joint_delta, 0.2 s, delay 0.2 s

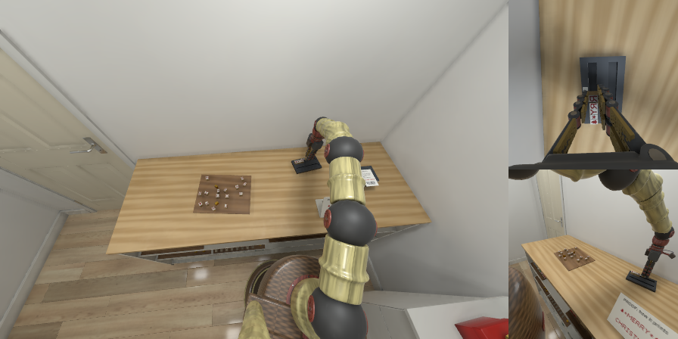R joints -3 61 17 46 0 56 -118, 822 48 913, -1 0 -100, -86 -51 1, 19. Torso joints 355. Base. Camera 52 210 1833, 53 14 -84, 26 -96 0

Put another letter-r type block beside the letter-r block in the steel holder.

R499500503501495490501494 B500500500
